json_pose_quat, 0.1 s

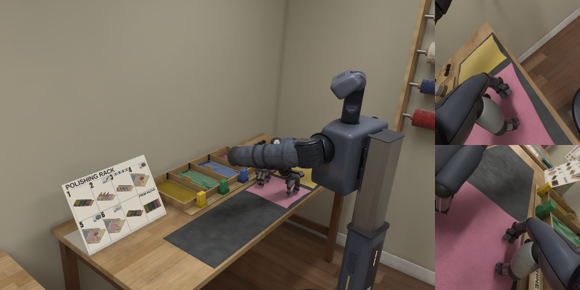R 527 -69 21, 0 0 -100, -13 99 0, 46, tips 15 16 124, 24 77 125, 7 77 125, -10 40 66, -21 39 60. L 357 -95 23, 0 0 -100, -12 99 0, 46, tips 15 -16 124, 24 -77 126, 7 -77 125, -10 -40 66, -21 -40 60. Base. Camera -729 1392 1009, 70 -61 -38, -65 -76 4
{"right": {"position": [0.527, -0.069, 0.021], "rotation": [0.002, -0.065, 0.998, 0.001], "gripper": 0.046, "thumb": [0.015, 0.016, 0.124], "index": [0.024, 0.077, 0.125], "middle": [0.007, 0.077, 0.125], "ring": [-0.010, 0.040, 0.066], "little": [-0.021, 0.039, 0.060]}, "left": {"position": [0.357, -0.095, 0.023], "rotation": [0.000, 0.063, -0.998, 0.002], "gripper": 0.046, "thumb": [0.015, -0.016, 0.124], "index": [0.024, -0.077, 0.126], "middle": [0.007, -0.077, 0.125], "ring": [-0.010, -0.040, 0.066], "little": [-0.021, -0.040, 0.060]}, "base": [0.000, 0.000, 0.000]}

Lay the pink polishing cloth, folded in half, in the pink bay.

{"right": {"position": [0.527, -0.069, 0.017], "middle": [0.006, 0.077, 0.125]}, "left": {"position": [0.357, -0.095, 0.019], "index": [0.024, -0.078, 0.125], "middle": [0.006, -0.078, 0.125]}}
